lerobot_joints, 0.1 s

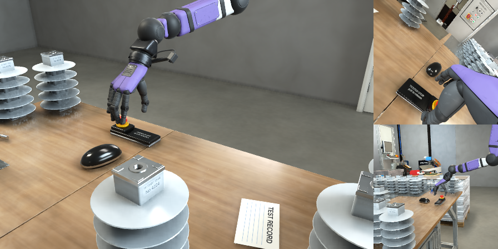R joints 23 2 82 -21 -48 -5, 462 -104 75, 0 -1 -100, 100 2 -1, 78, tips 15 1 122, 21 94 122, 4 94 123, -13 94 120, -27 94 102. Torso joints 478. Base. Camera 1057 486 428, -75 -51 -42, -56 83 -1
{"j1.pos": 23.3, "j2.pos": 2.1, "j3.pos": 81.9, "j4.pos": -21.1, "j5.pos": -47.7, "j6.pos": -4.6, "grip.pos": 84, "thumb_x.pos": 15.2, "thumb_y.pos": 0.9, "thumb_z.pos": 121.6, "index_x.pos": 20.7, "index_y.pos": 94.0, "index_z.pos": 121.8, "middle_x.pos": 3.8, "middle_y.pos": 94.2, "middle_z.pos": 123.3, "ring_x.pos": -12.8, "ring_y.pos": 94.4, "ring_z.pos": 119.8, "little_x.pos": -27.5, "little_y.pos": 93.9, "little_z.pos": 102.3, "t1.pos": 478.3, "forward.pos": 0.0, "left.pos": 0.0, "turn_left.pos": 0.0}

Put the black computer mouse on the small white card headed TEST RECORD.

{"j1.pos": 23.8, "j2.pos": 1.9, "j3.pos": 84.9, "j4.pos": -22.8, "j5.pos": -50.4, "j6.pos": -3.0, "grip.pos": 84, "thumb_x.pos": 15.3, "thumb_y.pos": 0.8, "thumb_z.pos": 121.6, "index_x.pos": 20.7, "index_y.pos": 93.6, "index_z.pos": 122.0, "middle_x.pos": 3.9, "middle_y.pos": 94.4, "middle_z.pos": 123.3, "ring_x.pos": -12.8, "ring_y.pos": 94.5, "ring_z.pos": 119.8, "little_x.pos": -27.5, "little_y.pos": 94.1, "little_z.pos": 102.2, "t1.pos": 478.3, "forward.pos": 0.0, "left.pos": 0.0, "turn_left.pos": 0.0}
